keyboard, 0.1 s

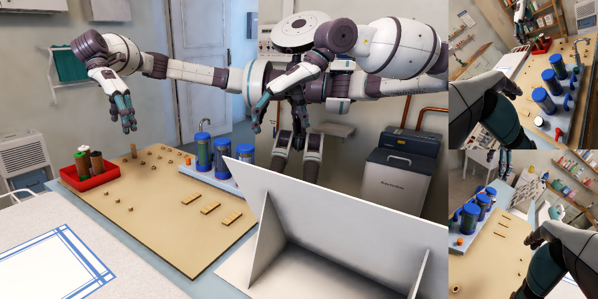R -329 248 844, 0 100 0, 63 -1 -77, 119, tips 22 -14 152, 30 129 154, 6 130 155. L 153 233 737, -1 100 -1, 99 1 17, 119, tips 21 13 152, 30 -129 154, 6 -130 155. Base. Camera 479, -1 38 92, 100 2 0

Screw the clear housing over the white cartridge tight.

L> d15 r3 s5
